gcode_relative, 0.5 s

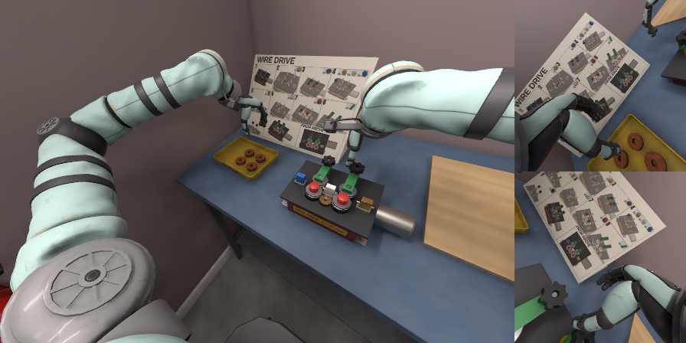R 582 73 115, -1 -1 -100, 98 21 -1, 63, tips 21 1 104, 20 76 105, 5 76 105. L 553 347 142, 0 0 -100, -98 22 0, 48, tips 13 -9 105, 20 -70 105, 5 -70 106. Base. Camera 191 55 414, 54 47 -70, 55 -83 -13

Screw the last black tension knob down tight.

T1 G91 G1 X-20.1 Y-19.0 Z0.2 A0.0 B0.0 C0.0 S58.2
T1 M100 (thumb) -5.3 -1.3 -1.4
T2 G91 G1 X-0.2 Y-1.3 Z0.6 A0.0 B0.0 C0.0 S49.0
